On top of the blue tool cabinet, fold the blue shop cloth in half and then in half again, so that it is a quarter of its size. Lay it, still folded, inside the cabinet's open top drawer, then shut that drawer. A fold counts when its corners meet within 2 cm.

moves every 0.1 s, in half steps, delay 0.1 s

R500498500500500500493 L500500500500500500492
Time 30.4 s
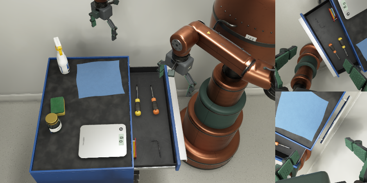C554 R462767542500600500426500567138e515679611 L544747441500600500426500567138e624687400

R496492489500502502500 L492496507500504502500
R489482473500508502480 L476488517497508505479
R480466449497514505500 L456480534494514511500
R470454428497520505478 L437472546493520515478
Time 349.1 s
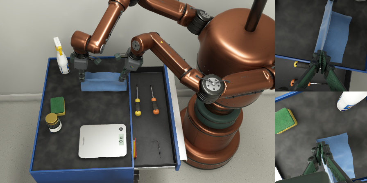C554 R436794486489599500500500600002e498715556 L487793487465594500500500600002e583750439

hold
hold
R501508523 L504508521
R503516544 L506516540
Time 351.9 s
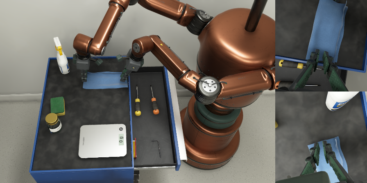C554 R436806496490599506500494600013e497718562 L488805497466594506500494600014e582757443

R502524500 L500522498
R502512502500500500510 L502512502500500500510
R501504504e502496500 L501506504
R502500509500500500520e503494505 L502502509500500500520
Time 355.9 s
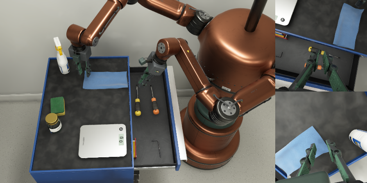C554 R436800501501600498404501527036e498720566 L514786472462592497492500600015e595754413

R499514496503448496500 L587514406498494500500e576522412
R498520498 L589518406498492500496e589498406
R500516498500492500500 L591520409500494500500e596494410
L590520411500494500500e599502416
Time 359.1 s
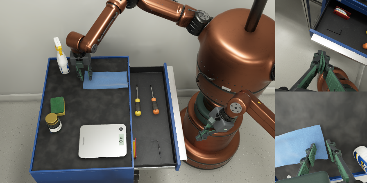C554 R437809500504600500400504497036e496724563 L578800407458590490477500597000e681768372

hold
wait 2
R500506500
R500510500500500498494
R502510500
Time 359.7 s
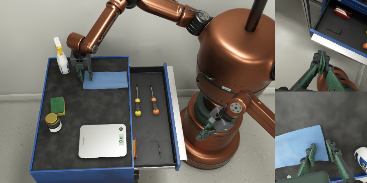C554 R437810500504600500400504497035e495724563 L579800407458590490476500597000e681768372

R504510501500500498490
R508510502
R510510502500500498494
R510510502
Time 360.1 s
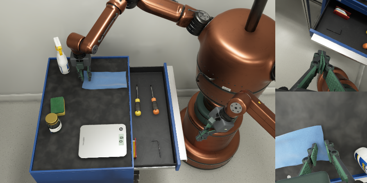C554 R437810500504600500400504497026e495724563 L579800407458590490476500597000e681768372

R510510502500500498494
R508510502
R508510502500500498493
R508510502
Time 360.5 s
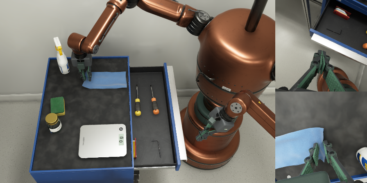C554 R438810500504600500400504497017e496724563 L579800407458590490476500597000e681768372

R507510504500500500493
R509510504502500500494
R510508502502500500495
R510508502
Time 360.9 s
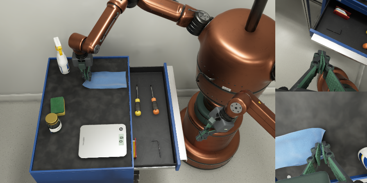C554 R440811500504600500400504497006e496724564 L579800407458590490476500597000e681768372

R508508502
R507508504
R507506504
R514490503e505490507
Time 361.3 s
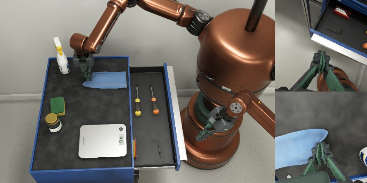C554 R441811500504600500400504497003e496724565 L579800407458590490477500597000e681768372

R518472502e508482510
R522454501
R522450501
R516464501
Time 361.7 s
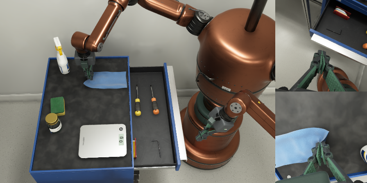C554 R443807500504600500400504497003e497722567 L578800407458590490476500597000e681767372

hold
hold
hold
hold
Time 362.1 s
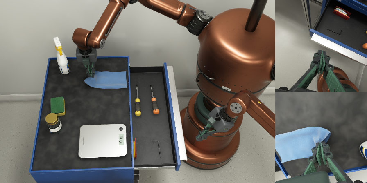C554 R445803501504600501400504497003e498720569 L578800407458590490476500597000e681768372

R515484499
R531468500
R547452500500500502500
R557446502
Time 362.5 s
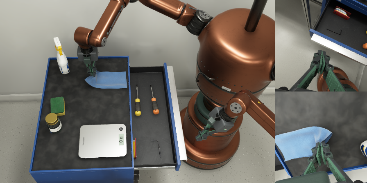C554 R448800500504600500400504497003e499720570 L578800407458590490477500597000e681768372

R565450501500500502500
R571460501500500502500
R580478500500500502500
R584496501500500502500
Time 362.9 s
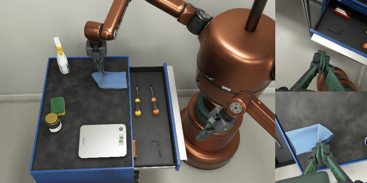C554 R459792501502600500400502497003e502718577 L578800407458590490477500597000e681767372

R579518502
R571534503500500500500
R559540502500500500500
R547538502
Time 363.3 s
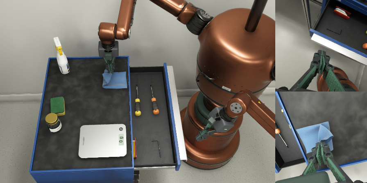C554 R472795501500600500400500497003e504718584 L579800407458590490477500597000e681768372

R531526500
hold
hold
hold
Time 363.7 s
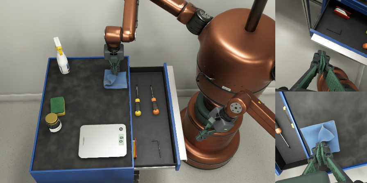C554 R477799501500600500400500497003e505720586 L579800407458590490476500597000e681767372

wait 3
R500500500
hold
R500500500500500502500
hold
R500500502
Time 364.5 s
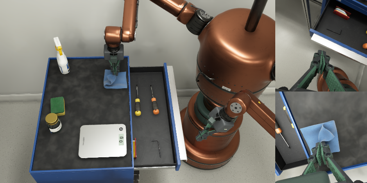C554 R477799501500600500400500497003e505720586 L579800407458590490476500597000e681768372

hold
hold
R512512500
R523526499
R529536500
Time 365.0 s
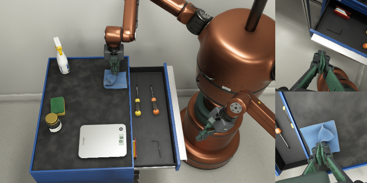C554 R477799501500600500400500497003e505720586 L579800407458590490476500597000e681768372

R529536500e500498498
R527532499
R523528499500500500523
R514518501
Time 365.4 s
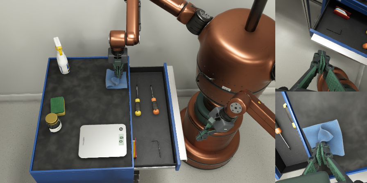C554 R482806501500600500400500497003e505720586 L578800407458590490476500597000e681768372

R508510502
hold
hold
hold
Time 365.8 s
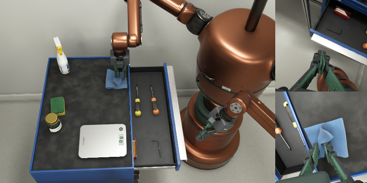C554 R484808501500600500400500497024e505720586 L579800407458590490476500597000e681768372

R500496500
R500478500
R498458500500500500494
R488452500
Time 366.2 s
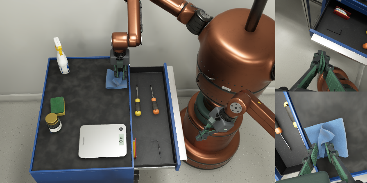C554 R484807501500600500400500497026e505720586 L578800407458590490476500597000e681768372

R478458499500500500490
R469474500500500498494
R467486499
R478494499
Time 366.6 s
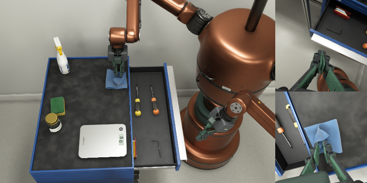C554 R481800501500600500400500498014e505719586 L579800407458590490476500597000e681768372

hold
hold
hold
R483500503500512500500
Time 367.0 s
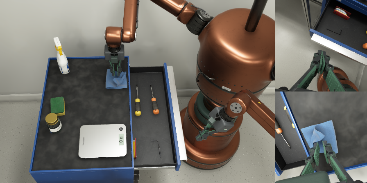C554 R478799501501600500400501497014e505719585 L579800407458590490476500597000e681768372

R463500502499524496500
R442498504499536494500
R432500504500540492500
R438510503499538494500
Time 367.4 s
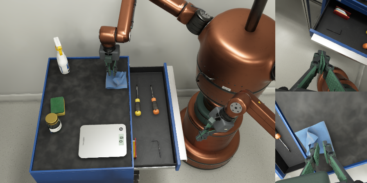C554 R471799501503600499401503512014e504719584 L579800407458590490476500597000e681768372

R453522500499532496500
R480532498498522498500
R503534496
R520528492
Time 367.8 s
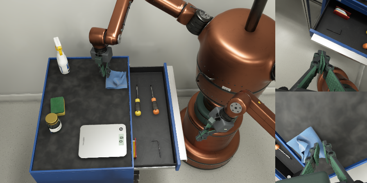C554 R464803501507600498405507529014e502720580 L578800407458590490476500597000e681768372

R526522491
R522522494
R513524497
R504520501e499498496
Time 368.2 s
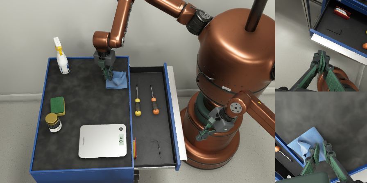C554 R468808500506600498405506530014e502721580 L579800407458590490476500597000e681768372

R502514500500500500511
R507506497
R511502496500500500523
R515500497
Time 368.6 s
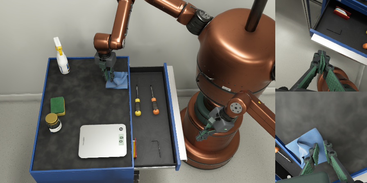C554 R469810500506600498405506530021e502720580 L579800407458590490476500597000e681767372

R515500495500500500524
R517500495
R517502495502500500518
R517502495502500502500
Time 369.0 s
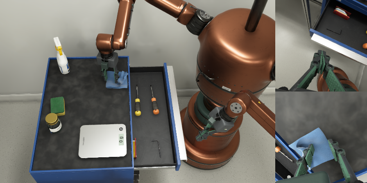C554 R471810499506600498405506530051e502720580 L579800407458590490476500597000e681768372

R517504495502500502519
R517504495501500504500
R517506495501500504516
R517506495
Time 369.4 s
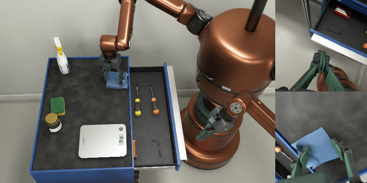C554 R474810498503600499405504530074e502720580 L579800407458590490476500597000e681768372

R515506495502500502515
R513504495
R513504495500500502500
R511504496501500504500
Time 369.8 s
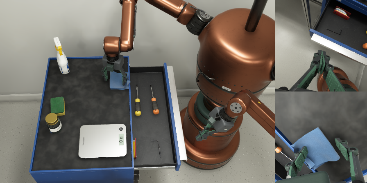C554 R477811497502600500405502530091e502720580 L579800407458590490476500597000e681768372

R506502499501500506500
R502488500
R500472500500500502478
R500452500
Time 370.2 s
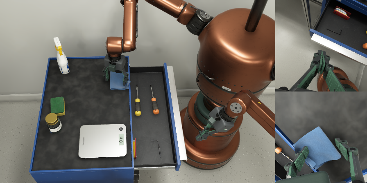C554 R478810497499600500405499530091e502720580 L579800407458590490476500597000e681768372

R500442500500500500460
R500444500500500500463
R502458500
R500474500
